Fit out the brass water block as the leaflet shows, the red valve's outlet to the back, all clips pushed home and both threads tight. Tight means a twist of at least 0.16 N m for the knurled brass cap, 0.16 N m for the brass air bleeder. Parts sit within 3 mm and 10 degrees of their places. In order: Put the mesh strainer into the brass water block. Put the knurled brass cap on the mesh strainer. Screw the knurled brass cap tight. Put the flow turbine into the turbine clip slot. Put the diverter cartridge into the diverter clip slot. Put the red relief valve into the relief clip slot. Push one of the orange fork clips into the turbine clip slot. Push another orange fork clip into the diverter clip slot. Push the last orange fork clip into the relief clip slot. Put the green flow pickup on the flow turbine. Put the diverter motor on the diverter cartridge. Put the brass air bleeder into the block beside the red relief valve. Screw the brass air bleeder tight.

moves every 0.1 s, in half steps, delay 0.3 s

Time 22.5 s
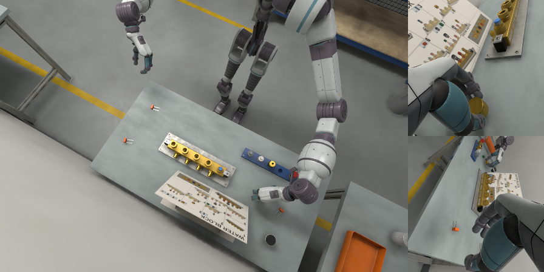C573 R420750424465586464571500430048t522524653i530592655m506592654e442725566 L578787264500600501598500521028t521467653i534418654m509418654e662746359

L415466548500470500500
L415468548500470500500
L415468548500470500500
L415470550500470500500
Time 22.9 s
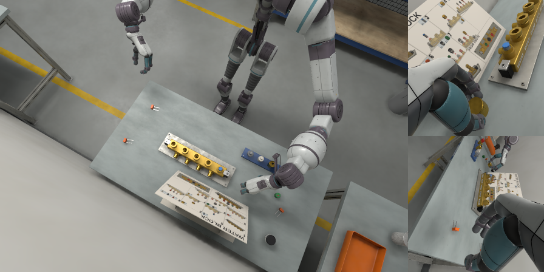C573 R420750424465586464571500430048t522524653i530592655m506592654e442725566 L561779273500600500592500540028t521467653i534418654m509418654e659751362

L415472550500472500500t504473491
L417474548500472500500
L430480540500476500500
L444492531500482500500
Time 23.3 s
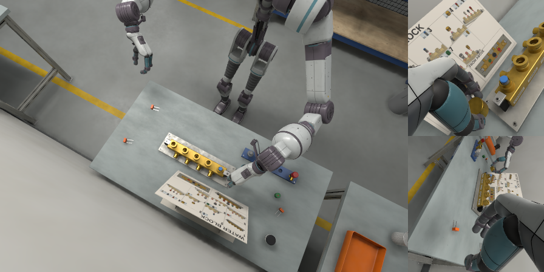C573 R420750424465586464571500430048t522524653i530592655m506592654e442725565 L543772283500600501580499560028t521467653i534418654m509418654e649755362

L467504518498488500500
L485510509
L498510504
hold
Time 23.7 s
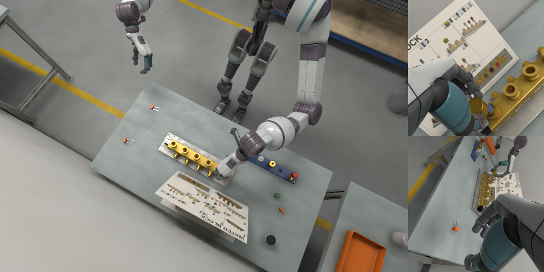C573 R420750424465586464571500430048t522524653i530592655m506592654e442725565 L528768292500600501568499573028t522467653i535418654m509418654e637760363

hold
hold
hold
L502504498
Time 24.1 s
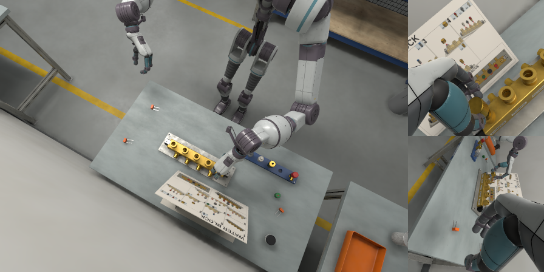C573 R420750424465586464571500430048t522524653i530592655m506592654e442725566 L526770293500600500566500575028t522467653i535418654m509418654e635761364

L502510498
L502512500
L502510500
L500510500
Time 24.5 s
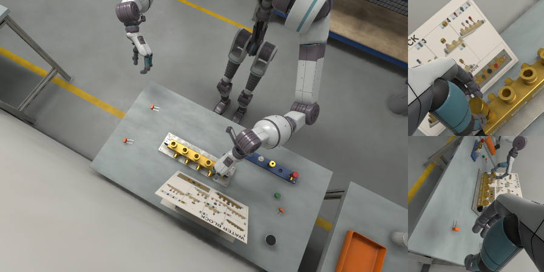C573 R420750424465586464571500430048t522524653i530592655m506592654e442725566 L526771293500600500566500575028t522467653i535418654m509418654e635761364

L500512500
L500512502
L500510500
L500510500
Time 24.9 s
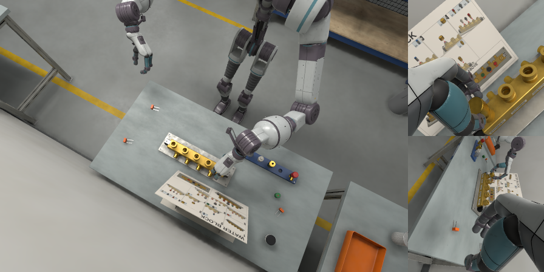C573 R420750424465586464571500430048t522524653i530592655m506592654e442725566 L526773293500600500566500575028t522467653i535418654m509418654e636762365

L500510500
L500512500
L500500500
hold
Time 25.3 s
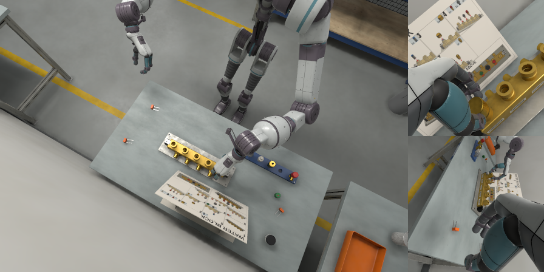C573 R420750424465586464571500430048t522524653i530592655m506592654e442725566 L526775293500600500566500575028t522467653i535418654m509418654e636762365

hold
hold
hold
hold
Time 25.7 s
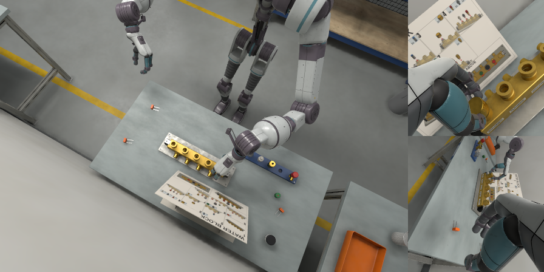C573 R420751424465586464571500430048t522524653i530592655m506592654e442725566 L526775293500600500566500575028t522467653i535418654m509418654e636762366

L500500500500540498500
L500500500500582500500
L500500498502598502500
L500500498502598502500e494454456
L500500500502598500500
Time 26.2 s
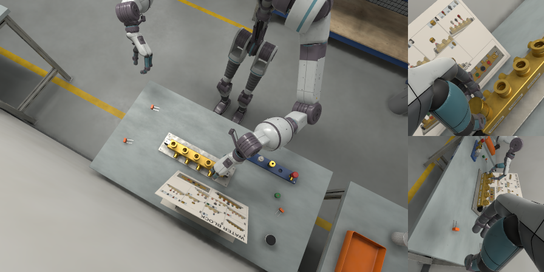C573 R420750424465586464571500430048t522524653i530592655m506592654e442725565 L526775293501600499580500560028t522467653i535418654m509418654e638761364

L498500500502600500500
L498500500502600500500
L498500500502600500500
L498500500502600500500
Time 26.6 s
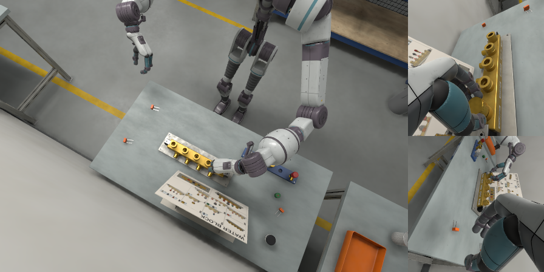C573 R420750424465586464571500430048t522524653i530592655m506592654e442725566 L526776293501600499600499492028t522467653i535418654m509418654e638751355

L498500500502598498500
L496500500502598498500
L498500502500598498500
L498500502500588498500e427444474
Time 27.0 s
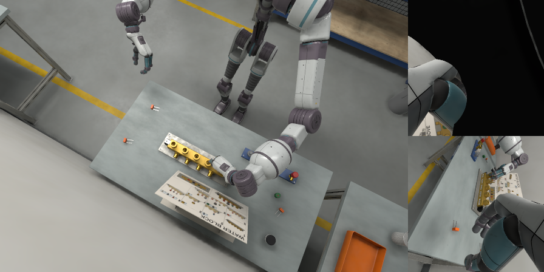C573 R420750424465586464571500430048t522524653i530592655m506592654e442725566 L526776293499600500568501426028t522467653i535418654m509418654e623740345

L496500502498576496500e452428469
L496500502498570498500e468412464
L498500502498570498500t501473492i497514496m499511496e472406468
L500502502500574498500e467414474
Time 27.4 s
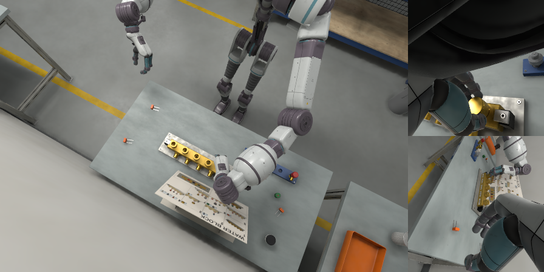C573 R420751424465586464571500430048t522524653i530592655m506592654e442725565 L526776293499600501507501400028t523467653i535418654m509419654e606728338

L500502502500558498500e475438483
L500500502500528498500
hold
hold
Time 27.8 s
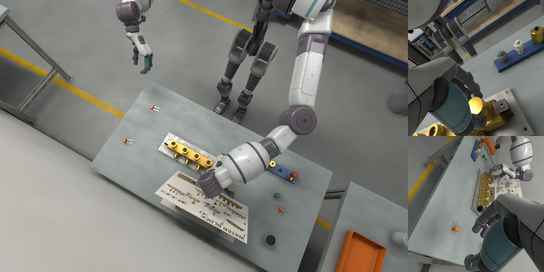C573 R420750424465586464571500430048t522524653i530592655m506592654e442725566 L526776293500600501456500410028t524467653i534418654m508419654e600710332

Lt500473492m500511496
L498502502t500486497i499507498m500506498
L498502502500496500500t501500500i500499500m500501500e500492498
L498502502500494500500t501500500m500499500e502488496
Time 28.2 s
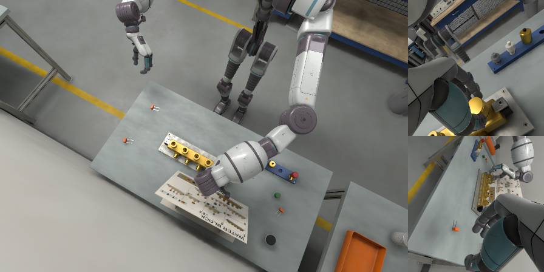C573 R420750424465586464571500430048t522524653i530592655m506592654e442725566 L526776293500600501450501414028t523468653i534418654m508419654e598706331

L498502500500492500500t501500500i500499500e502488496
L500502500500470500500t500500499i500499500m500499500e514482493
L500500498498432500500t500501500e542488492
L502498498500406500500t500504500i500496500m500495500
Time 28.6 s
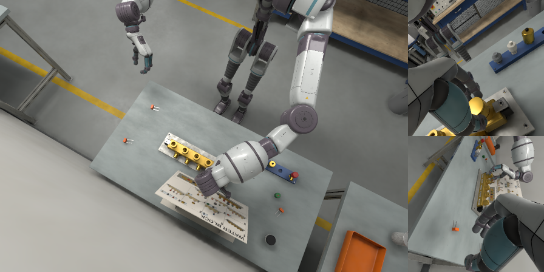C573 R420750424465586464571500430048t522524653i530592655m506592654e442725566 L526776293500600501452501412032t524470653i534417654m508418655e599705330

L504500498502396502500t499506500i499494500m500492500e594518495
L504502498502394502500t498505500
L504498498500394502500t498502500i500498500
L502498500500394502500t499499500m501499500
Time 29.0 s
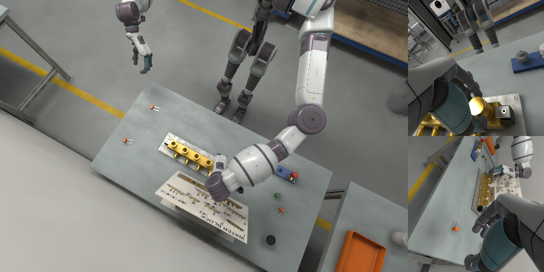C573 R420750424465586464571500430048t522524653i530592655m506592654e442725566 L526776293501600500502500400038t523472653i534413654m508415655e606704329

L502498500500392504500
L502498500500400504500
L502498500500412506500
L500498502500420506500e579484514
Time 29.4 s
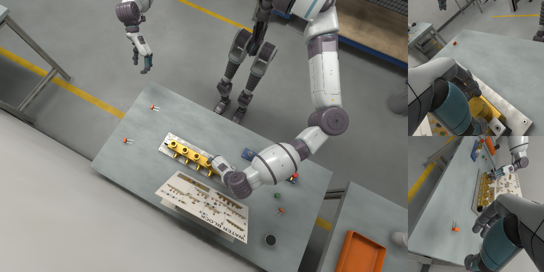C573 R420750424465586464571500430048t522524653i530592655m506592654e442725566 L526776293503600500572498431045t522475653i534410654m509409655e630707330

L500500502500426504500
L500498500498434504500
L500500502498440502500e534478506
L502500502498440502500
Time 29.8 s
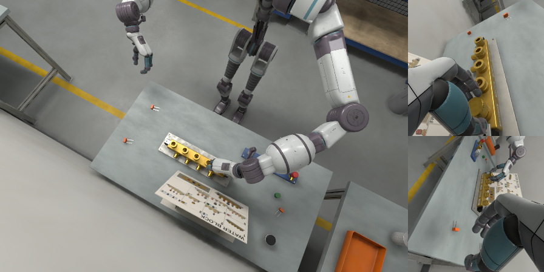C573 R420750424465586464571500430048t522524653i530592655m506592654e442725566 L526776293501600501599499488044t522474653i534410654m509410655e650706333

L500498500498438502500
L500500500500438500500e508502502
L498500500498438500500
L498498500498432500500
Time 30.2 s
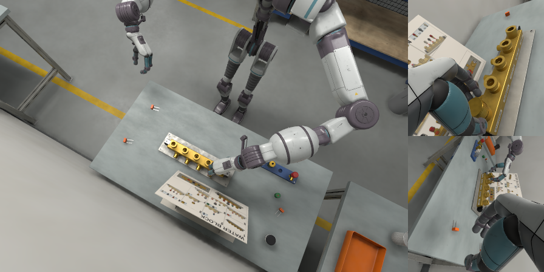C573 R420750424465586464571500430048t522524653i530592655m506592654e442725566 L526776293501600501594499534044t522474653i534410654m509410655e657702334

L498500502498424500500
L498498500496416500500e458530496
L498500500496406498500
L498498498498396498500e414536489
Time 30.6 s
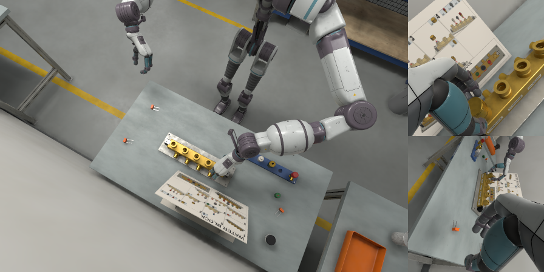C573 R420750424465586464571500430048t522524653i530592655m506592654e442725566 L526776294500600502567498574044t522474653i534410654m509410655e657704335

L498500498498394496500
L498498498498394496500e390538494
L498502502498394496500
L500500502498410494500
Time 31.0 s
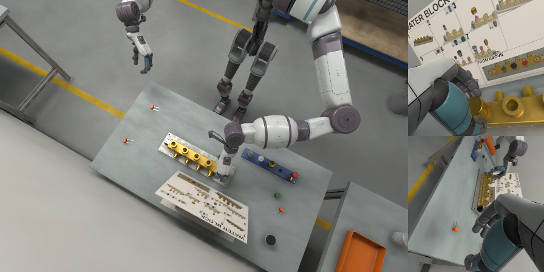C573 R420750424465586464571500430048t522524653i530592655m506592654e442725566 L526776293498600502502498600044t522474653i534410654m509410655e645711334

L500500502498450494500
hold
hold
hold
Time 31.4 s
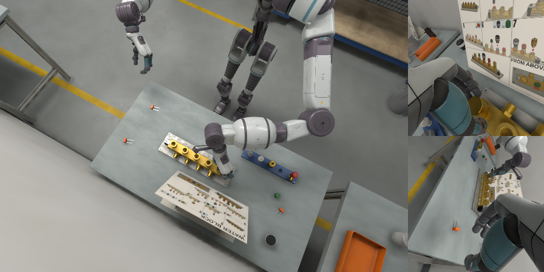C573 R420751424465586464571500430048t522524653i530592655m506592654e442725565 L526776293499600501439498579044t522474653i534410654m509410655e624720334

L500500500500502500500t500498500i500503500m500503500e500492496
L498500500500506500500t500495500i500506500m500507500
L498500498500508500500t500491500i500509500m500510500
L500500498500514500500t500491500i500505500m500505500
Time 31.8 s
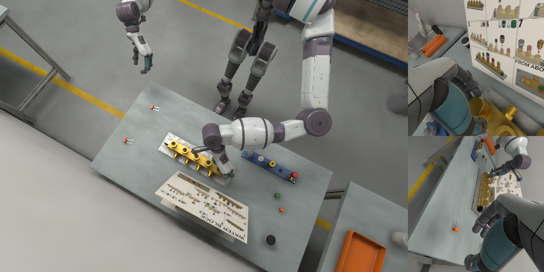C573 R420750424465586464571500430048t522524653i530592655m506592654e442725566 L527776293500600500437500578044t522474653i534410654m509410655e622721334

L502500500500546500500t500502500i500505500m500500499
L500500500500584502500t500493498i499503499m499505498e584468496
L502500500500602502500t501482495i498508497m499511496
L502498502500606502500t502472492i498512496m499514495e606458504
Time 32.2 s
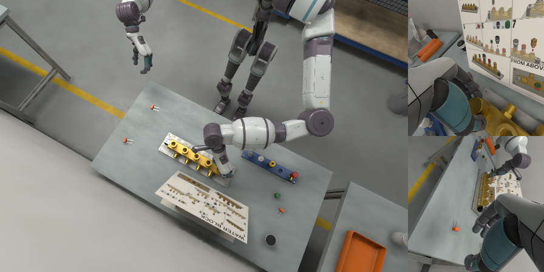C573 R420750424465586464571500430048t522524653i530592655m506592654e442725566 L526776293500600500446500584031t522469653i534417655m509416655e623719333

L502500502502606502500
L502498500502604504500m500513495
L502498500502596504500i498512497e572462510
L502498500502586504500
